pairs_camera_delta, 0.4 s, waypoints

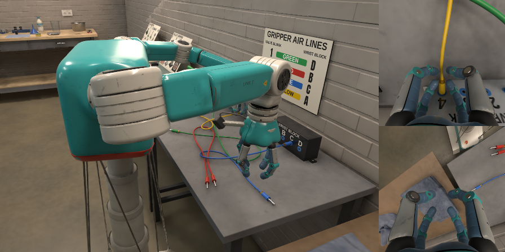R 148 95 639, -1 90 44, 82 -24 52, 37, tips 0 -25 124, 25 0 123, 0 25 123, -25 0 123. L 243 -70 1441, 7 89 46, -91 -13 39, 26, tips 0 20 122, 17 0 121, 0 -20 122, -20 0 123. Base. Camera 614, 0 -90 -44

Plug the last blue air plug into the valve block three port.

R: position x=+0 y=+0 z=+0 thumb thumb_x=+0 thumb_y=+0 thumb_z=+0 index index_x=+0 index_y=+0 index_z=+0 middle middle_x=+0 middle_y=+0 middle_z=+0 ring ring_x=+0 ring_y=+0 ring_z=+0 | L: position x=-27 y=-60 z=-128 rotation rx=-0.1 ry=+14.8 rz=+8.1 grip=+10 thumb thumb_x=+0 thumb_y=+5 thumb_z=+2 index index_x=+8 index_y=+0 index_z=+2 middle middle_x=+0 middle_y=-6 middle_z=+0 ring ring_x=-5 ring_y=+0 ring_z=+0 | base forward=+0 left=+0 turn_left=+0.0
